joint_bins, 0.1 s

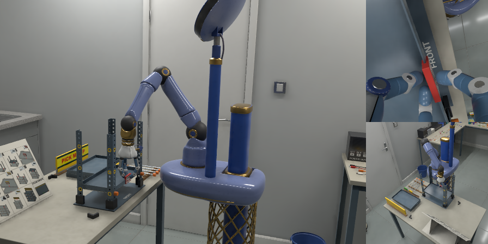R joints 5 32 59 126 -41 42 -53, 322 258 112, 1 3 -100, -69 72 1, 16, tips 0 -15 146, 16 13 146, -12 4 145. Torso joints 589. Base. Camera -501 1840 738, 32 -93 -20, -94 -33 3

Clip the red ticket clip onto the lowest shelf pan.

131 126 131 128 131 130 126 87 128 127 129 127 128 129 128 128 129 128 128 128 128
